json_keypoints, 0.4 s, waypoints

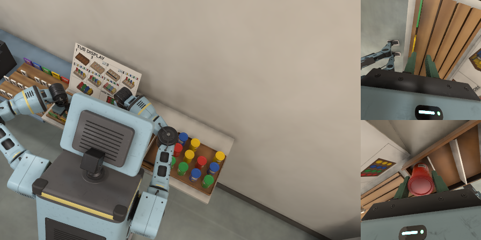R 536 60 958, 0 -1 -100, -46 -89 1, 54. L 452 364 939, 1 0 -100, 99 -16 1, 24. Base. Camera -170 -263 2335, 50 2 -86, 28 -95 14
{"right": {"points": [535.8, 61.2, 1078.1, 553.3, 92.5, 957.7, 519.4, 26.5, 958.5]}, "left": {"points": [451.3, 363.5, 1059.0, 473.7, 360.2, 939.1, 430.2, 367.3, 938.9]}, "base": [0.0, 0.0, 0.000]}

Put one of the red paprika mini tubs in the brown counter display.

{"right": {"points": [537.4, 62.7, 1057.4, 553.9, 91.6, 937.1, 521.9, 30.4, 937.8]}, "left": {"points": [451.4, 363.2, 1059.0, 473.8, 360.0, 939.1, 430.3, 367.1, 938.9]}, "base": [-0.1, 0.0, 0.000]}
